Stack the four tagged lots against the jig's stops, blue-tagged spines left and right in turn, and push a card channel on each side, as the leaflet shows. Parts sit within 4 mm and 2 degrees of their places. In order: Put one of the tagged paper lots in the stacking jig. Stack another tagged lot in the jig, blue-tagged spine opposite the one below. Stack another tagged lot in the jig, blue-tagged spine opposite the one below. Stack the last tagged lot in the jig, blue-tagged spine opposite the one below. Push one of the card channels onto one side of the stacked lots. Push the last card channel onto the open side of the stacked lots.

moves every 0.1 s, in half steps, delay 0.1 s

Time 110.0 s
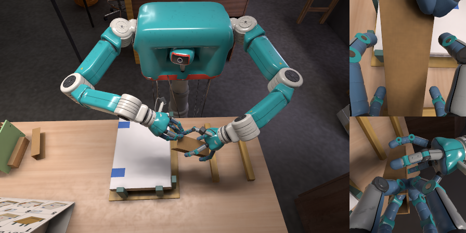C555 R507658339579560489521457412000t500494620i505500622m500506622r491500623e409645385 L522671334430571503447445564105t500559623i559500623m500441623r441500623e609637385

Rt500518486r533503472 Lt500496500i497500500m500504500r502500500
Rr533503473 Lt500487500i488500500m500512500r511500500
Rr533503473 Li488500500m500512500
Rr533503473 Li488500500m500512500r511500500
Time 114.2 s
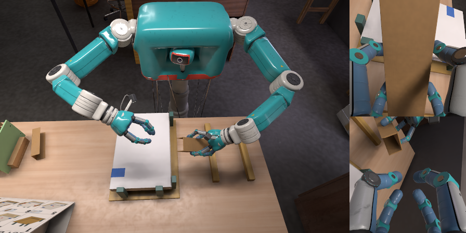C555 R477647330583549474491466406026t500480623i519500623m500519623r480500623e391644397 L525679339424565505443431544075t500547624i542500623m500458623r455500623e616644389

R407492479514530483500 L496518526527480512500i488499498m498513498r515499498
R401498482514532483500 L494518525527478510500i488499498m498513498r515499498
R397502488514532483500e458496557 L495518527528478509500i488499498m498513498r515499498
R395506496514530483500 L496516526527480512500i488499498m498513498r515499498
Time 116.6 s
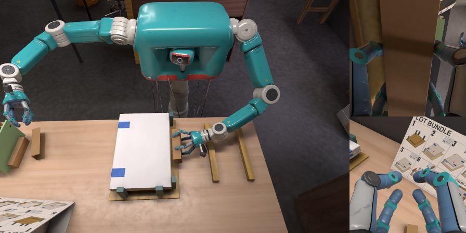C555 R350667361532538413413548489026t500480623i519500623m500519623r480500623e366641471 L509719359407532483490431428075t500547624i541500623m500458623r455500623e615680408

R433514584509524485500e511488552 Lm497513498
R433514584508524488500 Lm497513498
R432522582508524488500r499500500 Lm497513498
R434530577508524488500 Lm497513498
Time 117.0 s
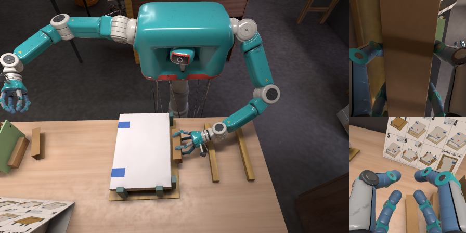C555 R335671379519541411418557508031t500478623i522500623m500522623r478500623e369640483 L509719360407532483490431428075t500547624i541500623m500458623r455500623e615680408

R437550564506520489500 Lm497513498
R445570547503514492500 Lm497513498
R457588526502508495500 Lm497513498
R466600511 Lm497513498
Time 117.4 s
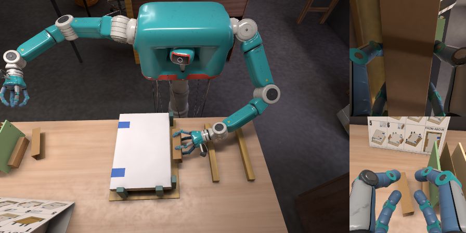C555 R321682393509543410425563522031t500477623i522500623m500522623r477500623e371645486 L509719360407532483490431428075t500547624i541500623m500458623r455500623e615680408

R472602502 Li490500498m497513498
R479600497 Lm497513498
R489584494 Lm497513498
R497564493 Lm497513498
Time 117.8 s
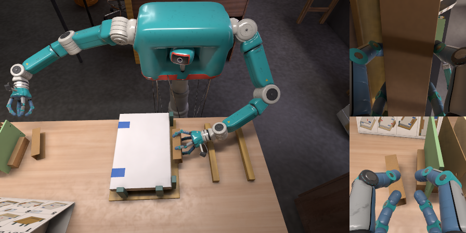C555 R315704394509543410427564523031t500477623i522500623m500522623r477500623e372660473 L509719359407532483489431428075t500547624i541500623m500458623r455500623e615680408

R500534496 Lm497513498
R502510499 Lm497513498
R501498502 Lm497513498
Lm497513498
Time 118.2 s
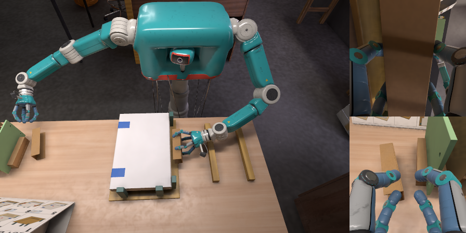C555 R315713393509544410426563524031t500477623i522500623m500522623r477500623e373665466 L509719359407532483489431428075t500547624i541500623m500458623r455500623e615680408

R498498501500502500500 Li490500499m496513498
R499512503 L495500498499498503500m496513498
R501532506 L488504497500498504500m496513498
R502546508 L486508498500498504500m496513498
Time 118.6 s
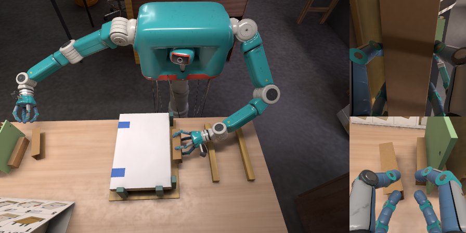C555 R314715393508544410427563524031t500477623i522500623m500522623r477500623e373665466 L509719359407531483490431428075t500547624i542500623m500458623r455500623e615680409

R501552506500502500500 L488506497m496513498
R505544496 L488504499499500503500m496513498
R509530485 L489502501499500503500m496513498
R511514477 L487502501500500504500m496513498
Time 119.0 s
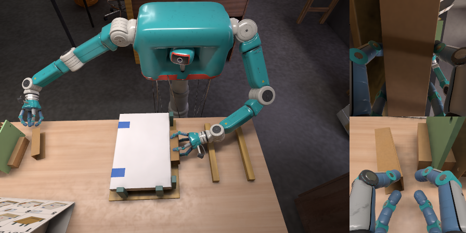C555 R315725394507544410427563525031t500477623i522500623m500522623r477500623e375669455 L506721358406529482493431428075t500547624i542500623m500458623r455500623e611684410

R510502473 L487500500500500509500m496513498
R510496473 L485500500501500511500m496513498
R509496472t500503500i497500500m500497500r503500500 L483500501501498511500m496512498
R507498481t500505500i495500500m500495500r505500500 L482498499499498512500m496512498
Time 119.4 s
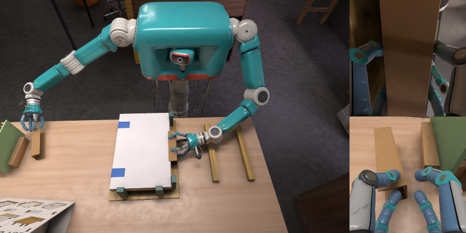C555 R317727388507544410427563525031t500477623i522500623m500522623r477500623e376671453 L503722358404523482496430428075t500547624i541500623m500458623r455500623e606689413

Rt500505500 L482498499498500510500i491500499m496512498
Rt500505500i495500500m500495500r505500500 L482496499501500506500m496512498
Rt500505500i495500500m500495500r505500500 L483496501m496512498
Rt500505500i495500500m500495500r505500500 L485496500m496513498
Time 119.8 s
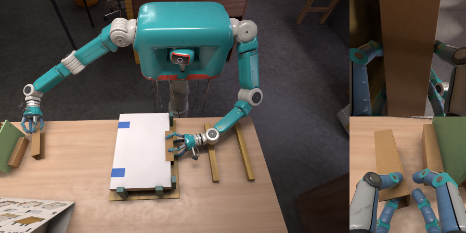C555 R318728386507544410427563525022t500483623i518500623m500518623r482500623e376671453 L499722358403517482501430428075t500547624i541500623m500458623r455500623e601693416

Rt500500499i495500500m500495500r505500500 L483496501498500501500m496512498
Rt500499500i495500500m500494500r505500500 L489496501m496512498
Ri495500500m500494500r505500500 Lt500496499i493500499m497510499r511500499
Ri495500500m500494500r505500500 Lt500499500i497500500m499504500r504500500
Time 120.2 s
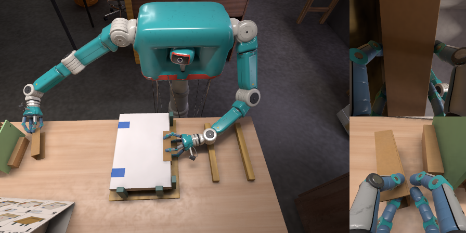C555 R318727386507544410427563525015t500484623i513500623m500513624r487500623e376671453 L496722358403516482502430429075t500547624i541500623m500459623r455500623e599693416

Ri494500500m500494500r506500500 Lt500501500i501500500m500499500r499500500
R500496500i494500499m500499499r501500499 Lt500502500i502500500m500498500r498500500
Ri494500500r500500499 Lt500503500i503500500m500497500r497500500
Rt500513494i483500489m500481488r519500488 L496496502t500505500i504500500m500496500r496500500
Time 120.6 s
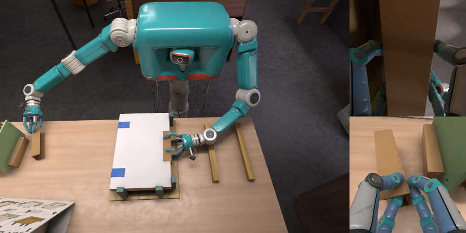C555 R318728386507544410427563525012t500484624i508500624m500509625r490500625e376671454 L496722358403516482502430429078t500548623i543500623m500457623r453500623e599693416

Rt500524485i469500473m500466472r534500473 Lt500511500i516500500m500485500r488500500
Rt500531476i462500455m500458456r543500456 Li516500500m500483500r488500500
Rt500528478i463500457 Li512500500m500488500r491500500
Rt500525480i464500458m500461458r542500456
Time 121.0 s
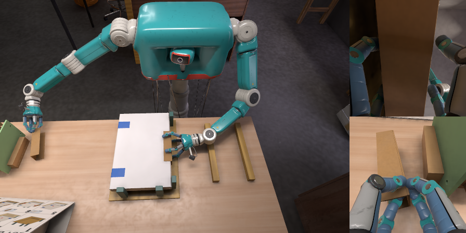C555 R318727386508543410427564525003t500490621i504500622m500506622r490500623e376671454 L496722358403516482502430429099t500557624i555500624m500445623r444500623e598693416

Ri464500459 Lr499500500
Rt500523481
hold
hold
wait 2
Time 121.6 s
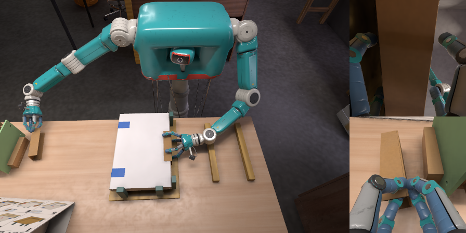C555 R318726386508543410427564524001t500491620i504500622m500506622r491500623e376671454 L496722358403516482502430429106t500560623i559500623m500440623r440500623e598693416

R498504501 L502498499
R498494501495500503500t500523482r541501455 L520498500
R501480502487500501500 L542496500
R519466498480498500500t499522483r541501454 L560492501501500497500
R542454496476494500500t499519486i466500463m500462462r540501459 L567484502500500496500
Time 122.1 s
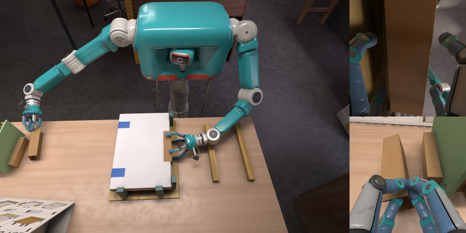C555 R319724386508537408427566520000t500493619i503500622m500506622r491500623e376672455 L502722358403516481502430429106t500560623i559500623m500440623r440500623e602693417

R566452494475492503500t499513492i471500473m500467471r535502469 L567458498503500488500
R582458491477490502500t499511493i473500475m500469474r534502471 L564430490507500477500
R593470486483488501500t499513491i471500472m500467471r536502466 L560412486506500471500
R597480482490488502500t499511493i473500475m500469474r535503469 L555412486505500469500
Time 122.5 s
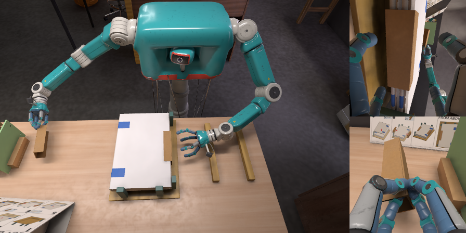C555 R334715384514522403426567504000t500493619i504500622m500506622r491500623e380676472 L516712357406529481494432427106t500560623i559500623m500440623r440500623e619681412

R598488483495490503500t499511493r535503469 L545424488505498473500
R599494485495492503500t499511493r535503468 L536442492506498480500
R600496483496492502500t499511493r535503468 L521466497503500488500
R599496481497492503500t499511493r535503468e520508528 L508486498
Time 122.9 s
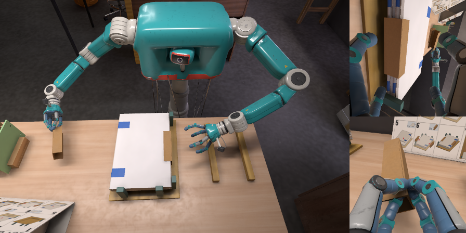C555 R355714380520518404425566497000t500493620i504500622m500506622r491500623e387680483 L526698354413546481484437424106t500560623i559500623m500440623r440500623e630650399

R597496482497492503500t499511494r535504468
R596496484496490502500t499511494r535504468
R598498483498490501500t499510493r536504467
R598498483499492503500t498510493r536504467
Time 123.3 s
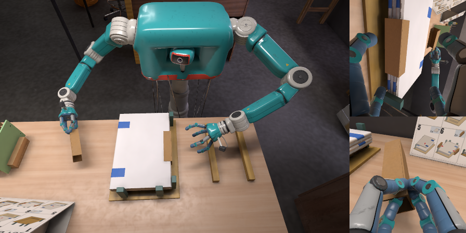C555 R377714376526517405424564491000t500493620i504500622m500506622r491500623e391682488 L526697354413546481483437424106t500560623i559500623m500440623r440500623e630647399

R591500487497492503500t498510493r536504467
R582506491496492502500t498510493i472500474m500468473r536504466
R566512496498494501500t498511493m500468472r537504464
R548516500498494501500t498511493i471500472m500467471r537504463
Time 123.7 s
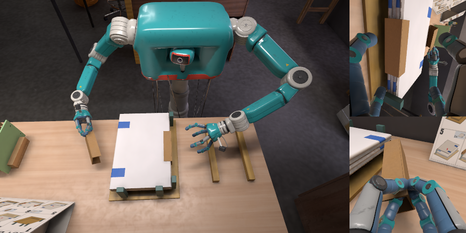C555 R396715373531516406423563485000t500493620i504500622m500506622r491500623e395685490 L526697354413546481483437424106t500560623i559500623m500440623r440500623e630647399

R527510501t498511493i470500472m500467470r538504462
Rt498512492i470500470m500466469r539504460
Rt498512492i469500470m500465468r539504460
Rt498513492i469500469m500465467r539504460
Rt498513492i468500468m500464466r539504460 L500496500
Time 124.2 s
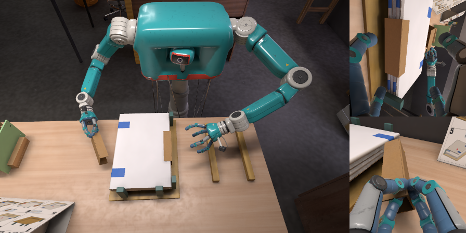C555 R401718373533516407423562484000t500493620i503500622m500506622r491500623e398688490 L526697354413546481483437424106t500560623i559500623m500440623r440500623e630647399

Rt498513491i468500467m500464465r539504458
R503496501502502499500t498514491i467500466m500463464r540504457
R506496499506504493500t498513491r540504457
R510496498512506488500t498513491r540504457
R513496499515506484500t498513491r540504456
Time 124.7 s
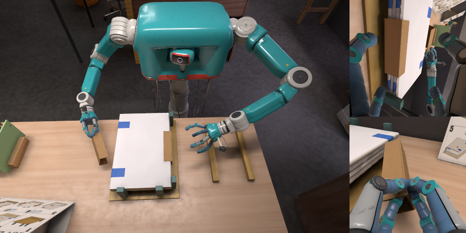C555 R402718373531518407425565487000t500493620i503500622m500506622r491500623e397687490 L526697354413546481483437424106t500560623i559500623m500440623r440500623e630647399

R513496499515508484500t498513492r540504456
R513496499517508484500t498512492r540504456
R514496498517508484500t498512492r540505456
R514496496517508484500t498512492i467500465m500463463r540504455
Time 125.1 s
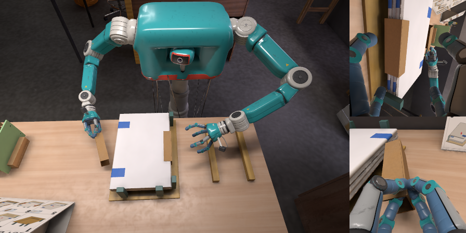C555 R404718372529525408433574500000t500493620i503500622m500506622r491500623e390680489 L526697354413546481483437424106t500560623i559500623m500440623r440500623e630647399

R512496497515508484500t498513491i467500464m500463462r540504453
R513496499513506485500t498513491i466500463m500462461r541504452
R509496500508504490500t498513491i466500462m500462460r541504451
R504496500505502496500t498514491m500462459r541504450
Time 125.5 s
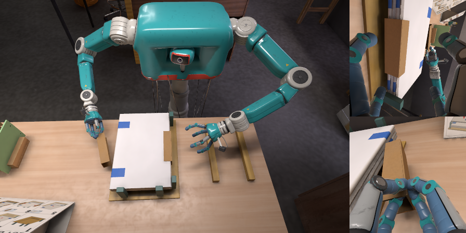C555 R407718371527532409442581511000t500493620i503500621m500506622r491500623e382673486 L526697354413546481483437424106t500560623i559500623m500440623r440500623e630647399

Rt497514490i465500460m500461458r542504449
Rt497514491r542504449
Rt497514491r542504449
R503498501499500498500t497513491r542504448
R510498502498500496500t497513491r542504448
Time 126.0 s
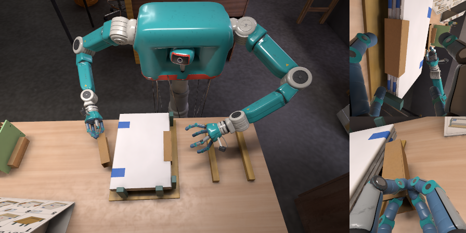C555 R407718371526533409443581513000t500493620i503500621m500506622r491500623e381671485 L526697354413546481483437424106t500560623i559500623m500440623r440500623e630647399

R516496501497500497500t497513491r542504448
R519496502t497513492r542504448
R519496502t497513492r542504448
R521496502t497512492r542504447
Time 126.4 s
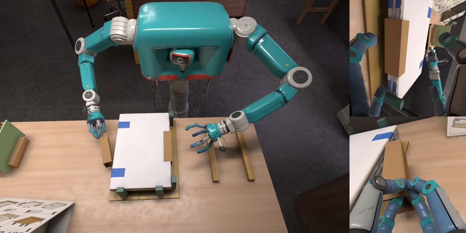C555 R410718371527531409444582512000t500493620i503500621m500506622r491500623e383674485 L526697354413546481483437424106t500560623i559500623m500440623r440500623e630647399

R522496501t497512492r542504447
R523496503t497512492r542504447
R523496503t497512492r542504447
R525496502t497512492r542504447
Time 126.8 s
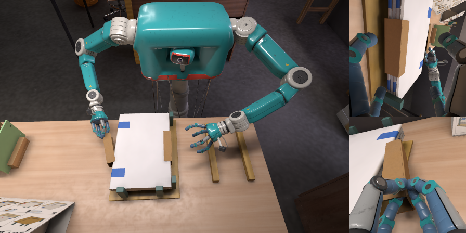C555 R415718372527531409444582512000t500493620i503500621m500506622r491500623e383674485 L526697354413546481483437424106t500560623i559500623m500440623r440500623e630647399

R521496502t498507496i477500481m500474480r532503473
Rt500501500i497500499m500497499r504501499
Rt500499500i501500500m500501500r499500500
Rt500497500i502500500m500502500r498500500
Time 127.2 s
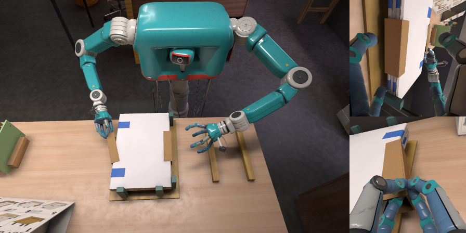C555 R419718372527531409444582512000t500493620i504500622m500506623r491500623e383674484 L526697354413546481483437424106t500560623i559500623m500440623r440500623e630647399

Rt500496500i503500499m500503499r497500499
Rt500491501i510500500m500509500r492500499
Rt500488502i512500501m500510500r490500499
Rt500491502i512500501m500509500r489500499
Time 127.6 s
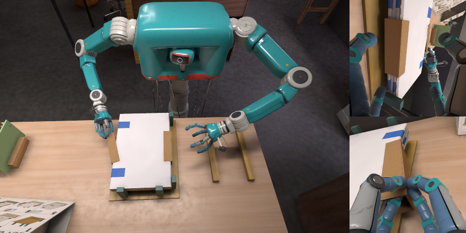C555 R419718372527531409444582512009t500488621i508500622m500511623r487500623e382674484 L526697354413546481483437424106t500560623i559500623m500440623r440500623e630647399

Rt500497502m500506500r494500500
Rt500500501r499500500
hold
hold
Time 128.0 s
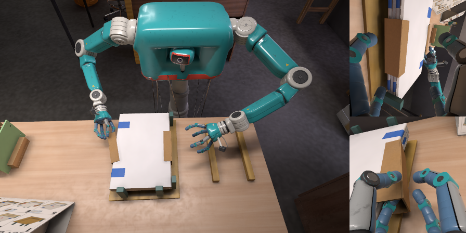C555 R418718372527531409444582512026t500480623i520500623m500520623r478500623e382674484 L526697354413546481483437424106t500560623i559500623m500440623r440500623e630647399

R499496507i501500500
R495490522
R489488529500498500500t500499500
R484492523499490503500
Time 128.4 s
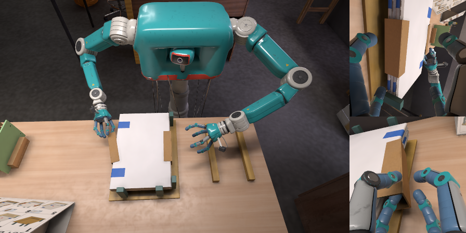C555 R418717375527531409444582512027t500480623i520500623m500520623r479500623e383673486 L526697354413546481483437424106t500560623i559500623m500440623r440500623e630647399

R481498511495482504500
R475504498493474508500
R472508493493468510500t500501500i498500500m500498500r501500500e499510483
R471508489494466511500t500508497i489500496m500489496r510500496e490506469
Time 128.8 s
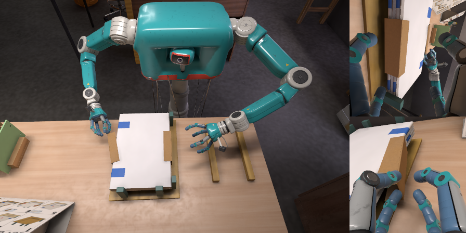C555 R413717376539530413440580500028t500479623i521500623m500520623r479500623e385674489 L526697354413546481483437424106t500560623i559500623m500440623r440500623e630647399

R473508488492468510500t500502499i498500499m500498499r501500499e490508463
R477510484492468510500t500509496i488500494m500488494r512500495e491510456
R489512476493468510500t500498501i503500502m500504502r498500502
R507516464493468510500t500502499i496500499m500496499r503500499
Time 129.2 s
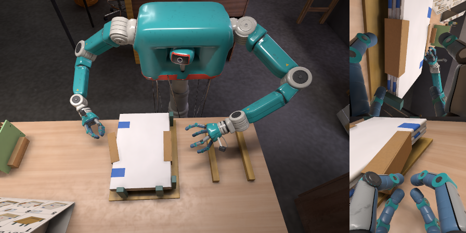C555 R408720373557529423436575480013t500485621i513500620m500512620r486500620e383676481 L526697354413546481483437424106t500560623i559500623m500440623r440500623e630647399

R519520456493470510500t500497503i505500504m500504504r496500504
R522520452495470509500t500502500i497500499m500497499r504500499
R525518460495474509500t500510495i486500492m500486492r515500492
R529510476496484506500t500501499i498500499m500498499r502500499
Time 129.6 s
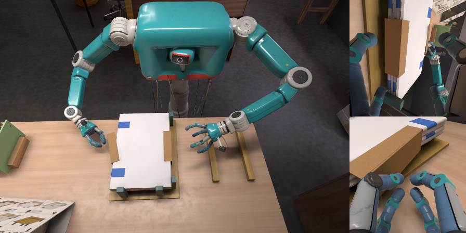C555 R413725364572530437439570463015t500485622i513500622m500513622r486500622e382680465 L526697354413546481483437424106t500560623i559500623m500440623r440500623e630647399

R532504494499490503500t500505498i492500497m500492497r507500497
R536500506t500495503i506500503m500505503r494500503
R535498510t500501500i498500499m500497499r503500499
R533496509t500495503i508500504m500508504r493500504
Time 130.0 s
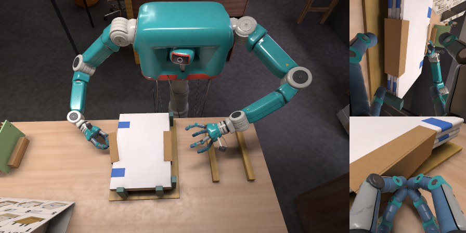C555 R420727363575530442440568458007t500488621i509500620m500509620r491500620e383682460 L526697354413546481483437424106t500560623i559500623m500440623r440500623e630647399

R529496506m500507503
R524496504
R515496504
R507496501
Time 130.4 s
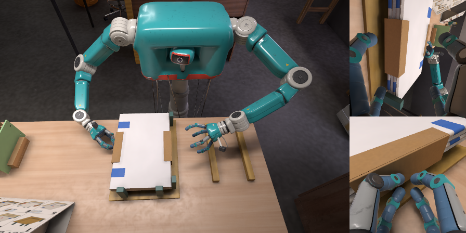C555 R426727364575531441440568458016t500485623i515500623m500515623r485500623e384683461 L526697354413546481483437424106t500560623i559500623m500440623r440500623e630647399

Rt500498501r499500500
hold
R494496501t500497501
R476496500t500496502
R455486499502502504500t500493501i505500500m500505500r495500500
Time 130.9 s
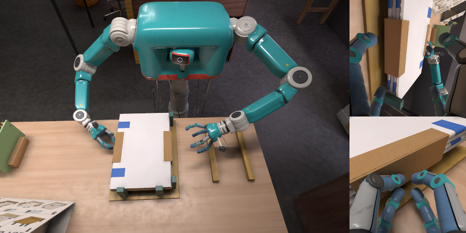C555 R426727364575530442440568458017t500485623i516500623m500516623r484500623e384683461 L526697354413546481483437424106t500560623i559500623m500440623r440500623e630647399

R445468501503502507500t500495500
R444446502507504510500t500494499i507500500m500507500r493500500
R448426502512506512500t500492499i510500500m500510500r490500500
R453416502514508516500t500495500i507500500m500507500r493500500
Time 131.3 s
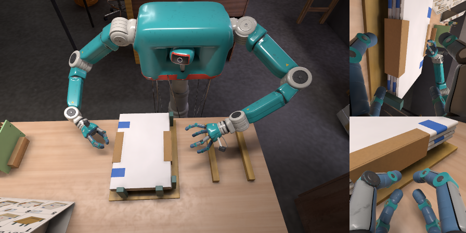C555 R415721364573536441436566461028t500479623i520500623m500520623r480500623e379676462 L526697354413546481483437424106t500560623i559500623m500440623r440500623e630647399

R455416503514508516500t500488500i513500500m500513500r487500500e450394506
R461424502510506513500t500495500i506500500m500506500r494500500e461400501
R469436503509506511500t500488500i512500500m500512500r488500500e475420498
R479456503508504507500i509500500r491500500e487446500
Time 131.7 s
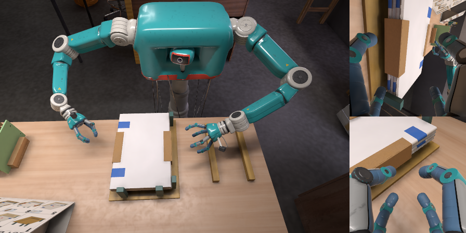C555 R405704364565549441427562471049t500468623i531500623m500531623r469500623e368654463 L526697354413546482483437424106t500560623i559500623m500440623r440500623e630647399

Re495476498
R498494501
hold
hold
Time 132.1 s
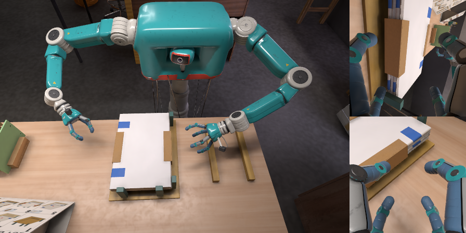C555 R402699364562553442424560475065t500461623i539500623m500539623r461500623e366647463 L526697354413546481483437424106t500560623i559500623m500440623r440500623e630647399

hold
hold
hold
hold
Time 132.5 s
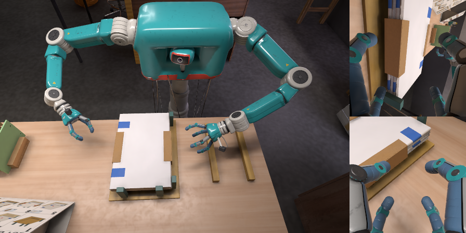C555 R402699364562553442425560475065t500461623i540500623m500539623r460500623e366647463 L526697354413546481483437424106t500560623i559500623m500440623r440500623e630647399

hold
hold
hold
hold
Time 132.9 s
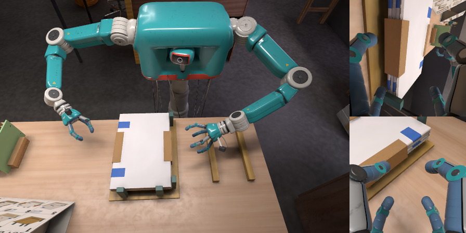C555 R402699364562553442425560475065t500461623i540500623m500539623r460500623e366647463 L526697354413546481483437424106t500560623i559500623m500440623r440500623e630647399

done
